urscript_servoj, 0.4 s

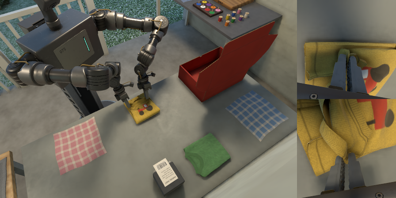R joints 94 -21 -123 107 -74 -22 154, 409 34 816, 40 -6 -91, 83 -40 39, 8. L joints 82 37 -108 121 -52 -33 48, 472 160 815, 32 -26 -91, 83 -39 40, 5. Torso joints 717. Base. Camera 915 -382 1777, -36 45 -82, 82 57 -5
servoj([1.6485, -0.3725, -2.1390, 1.8651, -1.2902, -0.3866, 2.6877]) # right
rq_move(235) # right
servoj([1.4320, 0.6382, -1.8923, 2.1106, -0.9156, -0.5688, 0.8322]) # left
rq_move(244) # left
set_torso([0.717])
set_base([0.000, 0.000, 0.0000])

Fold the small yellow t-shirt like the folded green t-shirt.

servoj([1.6462, -0.3096, -2.0897, 1.8579, -1.2365, -0.3246, 2.6093]) # right
rq_move(194) # right
servoj([1.4740, 0.5978, -1.8937, 2.0812, -1.0051, -0.4448, 0.9206]) # left
rq_move(167) # left
set_base([0.000, 0.000, -0.0002])
